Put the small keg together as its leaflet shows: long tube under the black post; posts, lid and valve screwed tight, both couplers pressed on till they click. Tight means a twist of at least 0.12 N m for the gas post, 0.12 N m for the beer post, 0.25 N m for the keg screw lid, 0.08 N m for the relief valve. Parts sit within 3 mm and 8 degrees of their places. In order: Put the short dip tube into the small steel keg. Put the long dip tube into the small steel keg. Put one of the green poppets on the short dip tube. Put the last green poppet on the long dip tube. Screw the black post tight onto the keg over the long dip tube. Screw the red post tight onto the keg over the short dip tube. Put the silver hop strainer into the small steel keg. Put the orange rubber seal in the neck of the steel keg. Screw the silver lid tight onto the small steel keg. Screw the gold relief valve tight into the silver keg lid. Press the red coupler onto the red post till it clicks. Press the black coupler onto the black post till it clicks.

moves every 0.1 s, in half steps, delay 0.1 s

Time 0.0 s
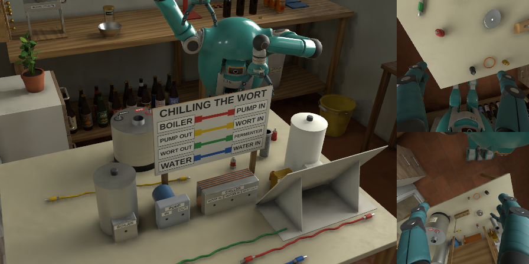C533 R504660726500600500600500504126t500425646i512574647m488574647e454638769 L569722674500600500400500496126t500575645i512426647m488426647e633682707

hold
B501499500
B504495500
B507490500
B511485500
B515480500
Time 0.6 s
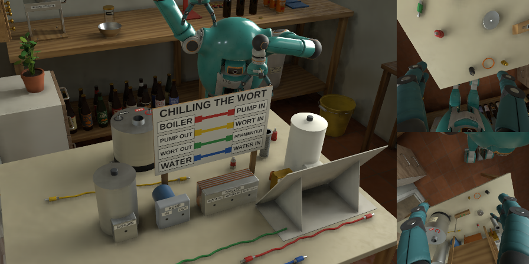C533 R502660724500600500600500504126t500425646i512574647m488574647e452638767 L567722673500600500400500496126t500575645i512426647m488426647e631682706

B518476500
B521472500
B523469500
B525466500
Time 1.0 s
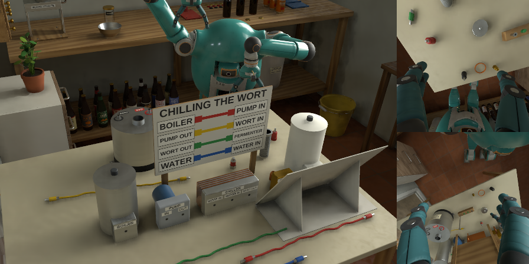C533 R492660717500600500600500504126t500425646i512574647m488574647e442638759 L557722665500600500400500496126t500575645i512426647m488426647e621682698

B526464500
B527463500
B528463500
B528463500
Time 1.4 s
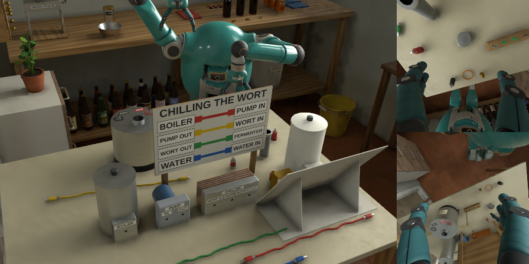C533 R477660705500600500600500504126t500425646i512574647m488574647e428638747 L542722653500600500400500496126t500575645i512426647m488426647e607682686

B528464501
B526465501
B525467500
B522470500
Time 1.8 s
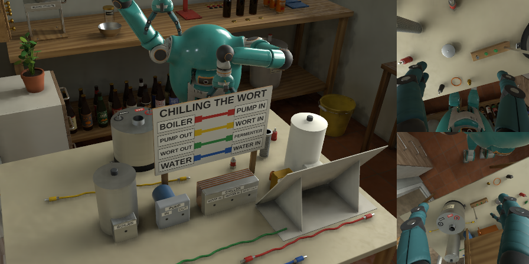C533 R462660692500600500600500504126t500425646i512574647m488574647e412638735 L527722641500600500400500496126t500575645i512426647m488426647e591682674

B520473500
B517477500
B514481500
B510486500
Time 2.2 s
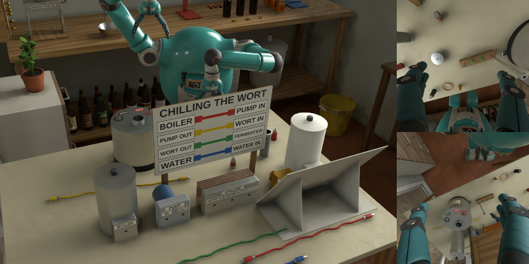C533 R450660683500600500600500504126t500425646i512574647m488574647e401638726 L515722631500600500400500496126t500575645i512426647m488426647e580682664

B507491500
hold
hold
hold
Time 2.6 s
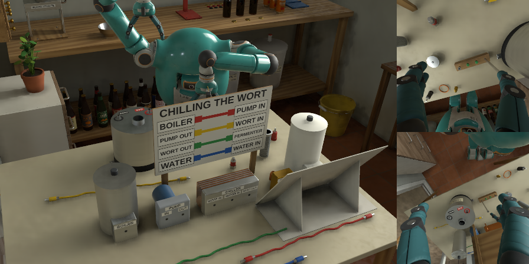C533 R446660679500600500600500504126t500425646i512574647m488574647e397638722 L511722628500600500400500496126t500575645i512426647m488426647e576682661

hold
hold
hold
hold
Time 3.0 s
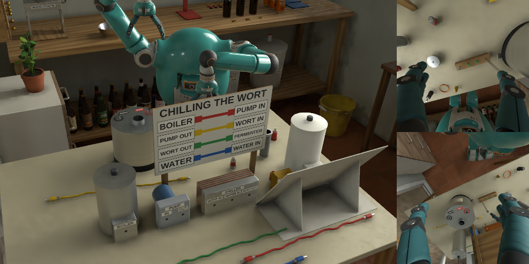C533 R446660680500600500600500504126t500425646i512574647m488574647e397638722 L512722628500600500400500496126t500575645i512426647m488426647e576682661

hold
R470526500t500506500i500494500m500494500 L532500503500486500500t500493500i500507500m500507500e531484512
R441552501t500512500i500488500m500488500 L566500507501472501500t500488500i500512500m500512500e563482523
R425564502 L585498511501466501500t500488500i500512500m500512500e578486531
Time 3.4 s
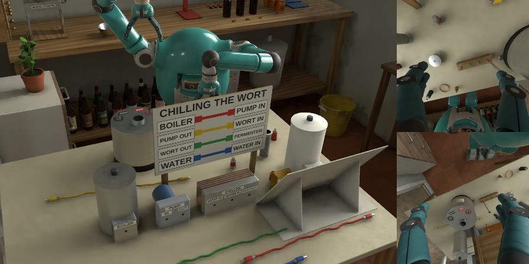C533 R442664679500600500600500504125t500428646i512570647m488570647e394639722 L516722628500600500401500489125t500571646i512430647m488430647e578681662

R423568503t500510499i500490499m500490499 L590500514503464500500t500490500i500511500m500511500
R419572501t500507500i500489500m500489500 L594502510503462500500t500493500i500511500m500511500
R421568500t500506500i500489500m500489500 L589504507503464500500t500495500i500511500m500511500
R438552501t500505500i500488500m500488500e452562504 L569502504503472500500t500495500i500511500m500511500
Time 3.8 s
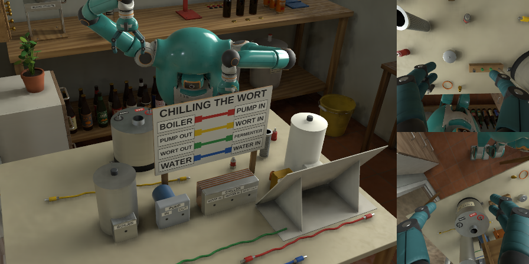C533 R425679680500600500600500504098t500441646i512556647m488556647e377654722 L535722631499600501407499463097t500559646i512444647m488444647e595679670

R458536499t500506500i500489500m500489500e473538512 L548500504501480501500t500494500i500511500m500511500
R466528499t500507500i500488500m500489500e481526515 L539500504500484500500t500493500i500511500m500511500
R466528499t500508500i500488500m500488500e483524514 L539502504501486499500t500492500i500511500m500511500
R468528497t500509500i500489500m500488500e484522515 L535500503501486499500t500491500i500512500m500512500
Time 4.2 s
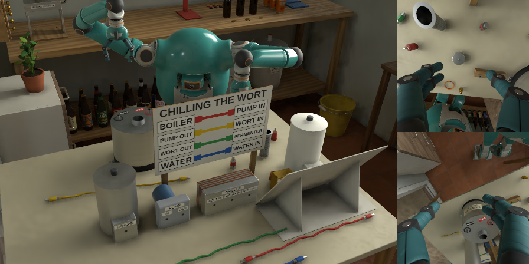C533 R416687679500600500600500504078t500448646i512543647m488543647e369665724 L546722632498600501414499449078t500552646i512457647m488457647e604680676

R470528498t500509500i500495500m500495500e485522514 L532500503501486501500t500491500i500512500m500512500
R475526499t500509500i500496500m500495500e489514521 L531498504501486501500t500491500i500505500m500505500
R476524501t500509500m500498500e496500534 L531498504500488500500t500491500i500505500m500505500
R473526500t500501500e505486550 L531500504500488500500t500489500
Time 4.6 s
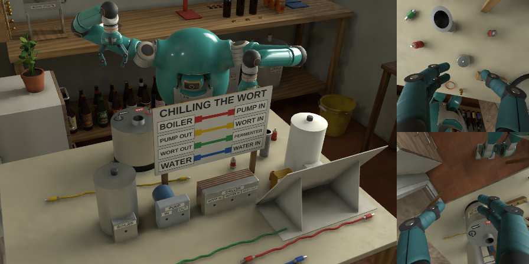C533 R410693679500600500600500504059t500458646i512535647m488535647e366669727 L553722633497600502420499441057t500542646i512468647m488468647e609680680

R470526500t500509498i500491498m500491498 L532500503500488500500t500499499
R462534500t500505500i500499500m500499500 L542500504503482500500t500490498i500510498m500510498
R439552502t500511498i500493499m500493499 L563500506503472500500t500495500i500501500m500501500
R422566504t500501501i500503501m500504501 L580504510501466501500t500488498i500507498m500507498
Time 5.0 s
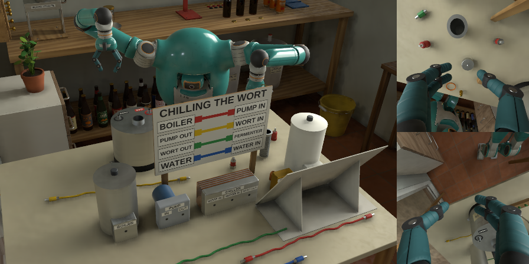C533 R402700678500600500600500504047t500466645i512530646m488530646e367666738 L562722634497600503427499431042t500533645i512474646m488474646e613680684

R418568506e508504555 L586506513500464500500t500499501i500496501m500496501
R422566502t500497501e502510537 L587512512501464499500
R429562498m500502500e503506524 L593516506501462501500t500503501i500496501m500496501
R446546498 L595520502501462501500
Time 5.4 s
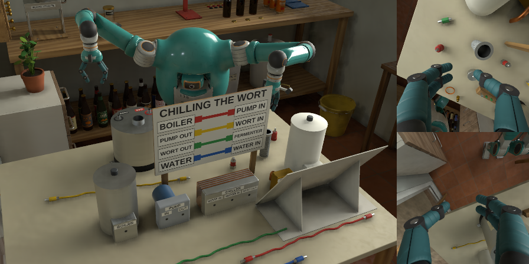C533 R385714679501600500600499504049t500466646i512532647m488533647e369666750 L580724637496600502448500414040t500529646i512472647m488472647e622681695

R473522500 L592526499501464501500
R492506500 L589530496501464501500
L588532497501464501500
L588530500500462500500
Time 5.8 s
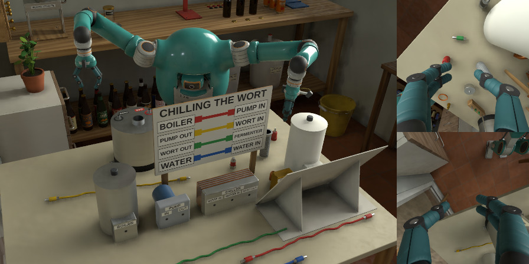C533 R380719678500600500600500504049t500466646i512532647m488533647e369666752 L600730637493600502474500403042t500530646i512471647m488471647e628682705

L588528500499462501500
L584526499499464501500
L572524495500464500500
L560528482501464501500
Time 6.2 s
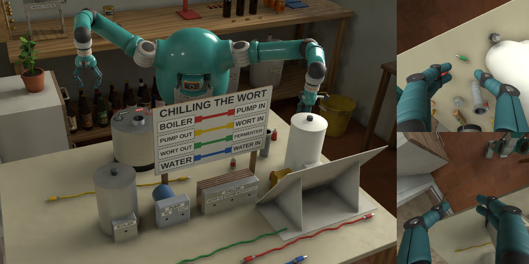C533 R380719678500600500600500504049t500466646i512532647m488533647e369666752 L618736637492600499502500400042t500530646i512471647m488471647e631684711

L554536461500466500500
L543542443500466500500
L531544433499464501500
L518540428499464501500e470522432
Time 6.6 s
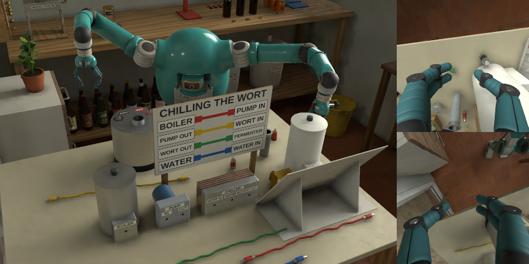C533 R380719678500600500600500504049t500466646i512532647m488533647e369666752 L629743628491600498528500404042t500530646i512471647m488471647e629687706

L507530425499466501500e461518429
L497524432497470500500
L492532453499478499500
L492530474499488499500
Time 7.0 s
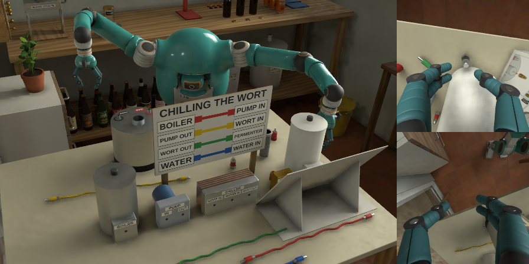C533 R380719678500600500600500504049t500466646i512532647m488533647e369666752 L631750614491599495550500413042t500530646i512471647m488471647e622692691

L498518489499494499500
L500506497
hold
L500500500500500500500
hold
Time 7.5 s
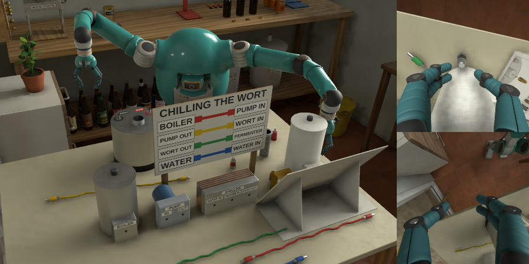C533 R380719678500600500600500504049t500466646i512532647m488533647e369666752 L630754612491599494553500415042t500530646i512471647m488471647e620694688

hold
L503516503
L504532504
L503540506
L500538503
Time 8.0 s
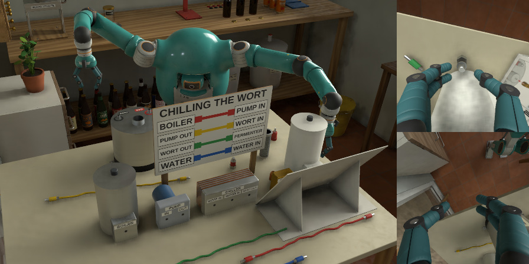C533 R380719678500600500600500504049t500466646i512532647m488533647e369666752 L631758612491599494553500415042t500530646i512471647m488471647e620695688

L499534501
L499530501
L500520500
L500510497
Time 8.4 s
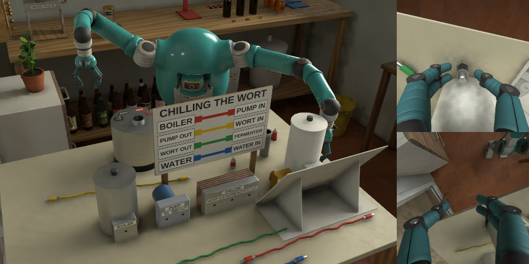C533 R380719678500600500600500504049t500466646i512532647m488533647e369666752 L630765613491599495553500415042t500530646i512471647m488471647e621698689

hold
hold
L500500500t500495500i500505500m500505500
Lt500488500i500513500m500513500
Lt500488500
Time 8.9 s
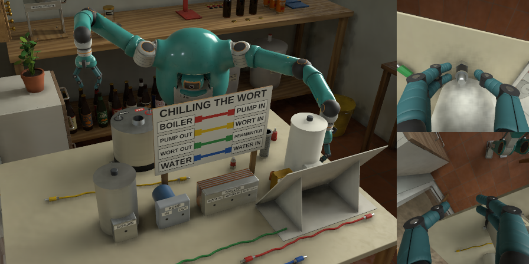C533 R380719678500600500600500504049t500466646i512532647m488533647e369666752 L630766612491599494553500415040t500529646i512472647m488472647e621699688

Lt500487500i500513500m500513500
Lt500497499i500503499m500503499
Lt500493498i500506498m500506498
Lt500490495i500509496m500507496
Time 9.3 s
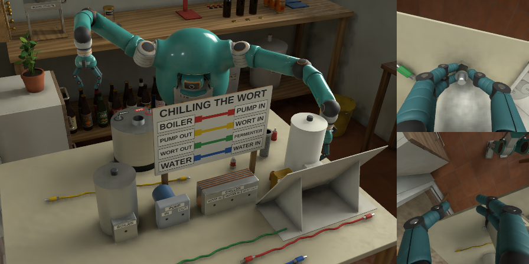C533 R380719678500600500600500504049t500466646i512532647m488533647e369666752 L630766612491599494553500415015t500517646i512484647m488485647e621699688

Lt500488495i500510496m500509497
Lt500489495i500511496
hold
Li500512496
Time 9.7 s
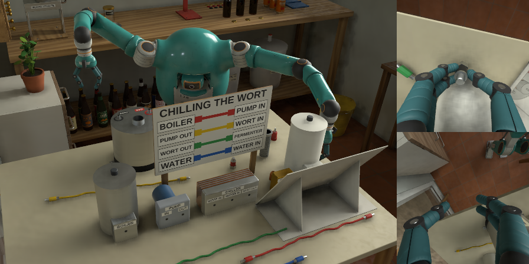C533 R380719678500600500600500504049t500466646i512532647m488533647e369666752 L630766612491599494553500415012t500515644i512484647m488487646e621699688

hold
hold
R519484488500488500500 L501472504503500500500
R540468476500476500500 L502446511506500500500t500489496m500508497
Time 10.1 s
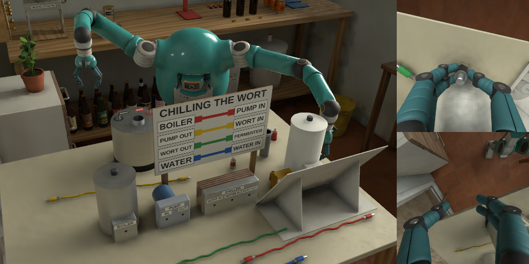C533 R380719678500600500600500504049t500466646i512532647m488533647e369666752 L630766612491599494553500415012t500515644i512484647m488487646e621699688

R559458467500468500500 L506436538508500500500i500512495
R573454464500466500500 L505442567511500500500
R588456465500464500500 L502456572508490500500
R592462466500464500500t500505500i500495500m500496500 L495472562504478502500
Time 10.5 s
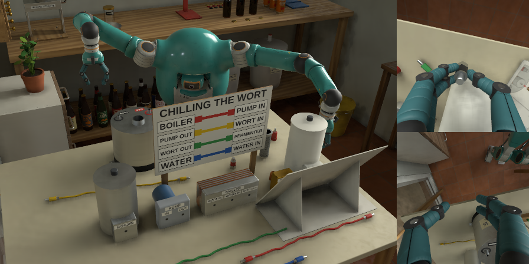C533 R392711672500600500597500525049t500466646i512532647m488533647e366668741 L631754620491600500553505416012t500515644i512485647m488487646e624693694

R582472470501466499500t500512500i500488500m500488500 L485484560501470501500
R569482477501466499500t500512500i500488500m500488500 L478484562501464501500
R566488482500464500500t500502500i500499500m500499500e506534404 L472484564501462501500
R567490484500464500500t500509497i500493498m500493498e516522411 L468486563501462501500
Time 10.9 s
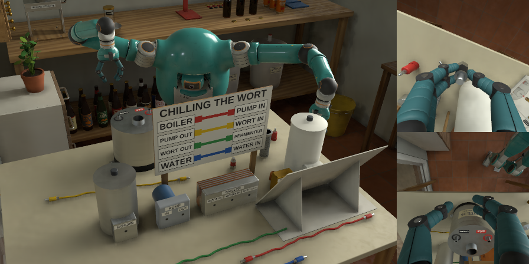C533 R409704666500600500587500549032t500475646i512524647m488525647e364677717 L628749634491600500570506428011t500515645i512485647m488487646e630687709

R576492481500462500500t500503500i500497500m500496500e526506416 L469488564501464501500
R584496482501462499500t500509497i500492498m500493498e537498414 L472488564501464501500
R591498483500462500500t500516494i500487496m500487496e542492417 L472488564501462501500
R593502482499464499500t500499501i500500501m500499501e548482428 L470488561501462501500
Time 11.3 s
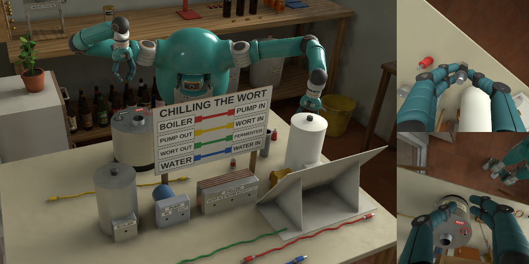C533 R425702663499600500570500571022t500481645i512519646m488520646e370679698 L621746647491600497586506450011t500515645i512485647m488487646e633682723

R593500482500464497500t500503500i500497500m500497500e552472438 L474486557501466501500
R594498483501462499500t500491504i500506503m500506503e557462444 L478486550499470501500
R593500485500462500500i500504501e560464447 L488492534500480500500
R588502486499464499500e560466455 L495498515501492501500
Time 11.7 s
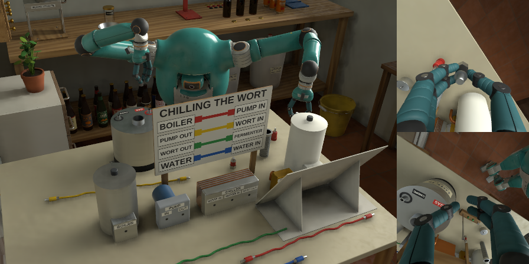C533 R446702660500600501547500588013t500485644i512515646m488516646e382673683 L615744659492600495596506474011t500515645i512485647m488487646e633678736

R581502484499468499500e555476459 L498500504501498501500
R570500487499472499500
R544500492499482499500t500499500 L500500500
R517498495
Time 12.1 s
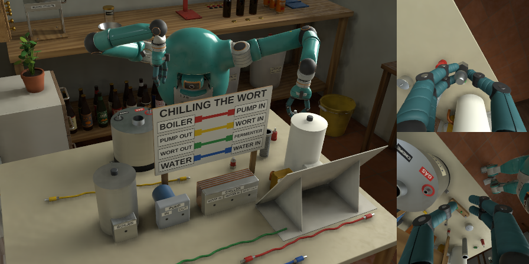C533 R463703657499600500525500597021t500481645i512519647m488519647e395668674 L615743662492600495597507478011t500515645i512485647m488487646e633678738

hold
R500500500501500499500
hold
R500500500500500500500
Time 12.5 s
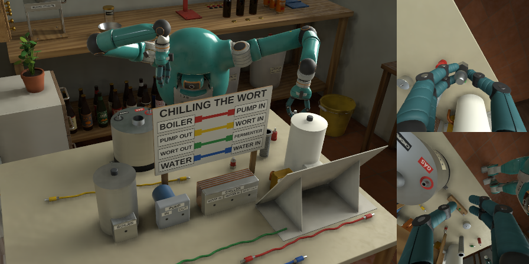C533 R465702656500600500522500598022t500480645i512519647m488519647e397668672 L615743662492600495597507478011t500515645i512485647m488487646e633678738

hold
R499488501e501498499 L497492503e498488504
R499472501e504490496 L497476503e496468504
R500458503497500500500e506478497 L499458501497500500500e496452504
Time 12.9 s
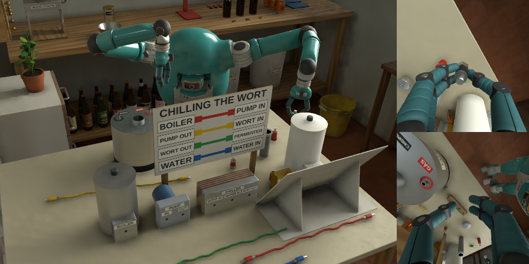C533 R465701656500600500522500598022t500480645i512519647m488519647e397668672 L614743662492600495597507478011t500515645i512485647m488487646e633677738

R500446503e507466502 L499446499e497444506
R500444503e507458504 L500442500e498446504
R501448501499500501500e505456509 L500448500500500500500e500452503
R501454501e504456513 L500452500497500500500e501458504
